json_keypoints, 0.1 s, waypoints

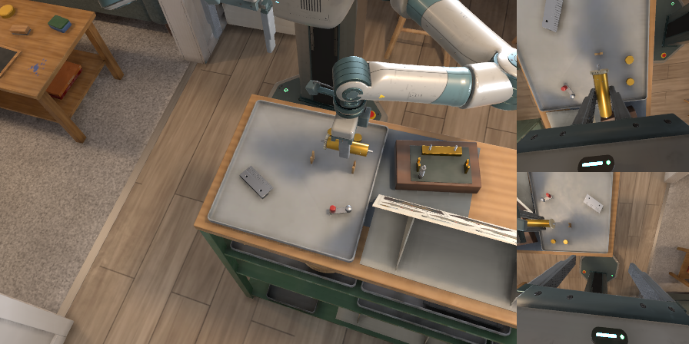R 442 11 1185, 0 0 -100, 0 -100 0, 128. L 506 291 967, 0 0 -100, -99 -12 0, 32. Camera 1069 470 1955, -37 -31 -87, -43 89 -14
{"right": {"points": [441.9, 11.3, 1305.2, 441.7, 85.1, 1185.1, 441.6, -62.9, 1185.3]}, "left": {"points": [505.4, 291.2, 1086.8, 480.1, 287.7, 966.7, 531.6, 293.8, 966.9]}}

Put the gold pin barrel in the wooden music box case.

{"right": {"points": [442.1, 11.6, 1305.4, 441.9, 85.5, 1185.3, 441.9, -62.5, 1185.5]}, "left": {"points": [500.6, 318.0, 1099.8, 477.6, 315.3, 979.9, 522.4, 320.2, 979.6]}}
